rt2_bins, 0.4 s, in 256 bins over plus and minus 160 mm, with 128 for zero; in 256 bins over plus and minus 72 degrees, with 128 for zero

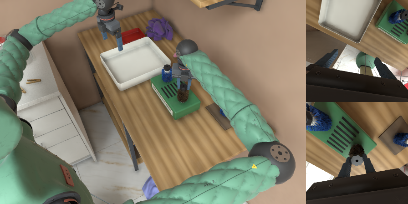R 767 62 166, 0 0 -100, 63 -77 0, 34. L 631 393 312, 0 0 -100, 0 -100 0, 110. Camera 191 -406 974, 40 48 -78, 74 -67 -4

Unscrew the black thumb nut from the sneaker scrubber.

0 128 129 128 128 128 137 181 128 128 128 128 128 128 0
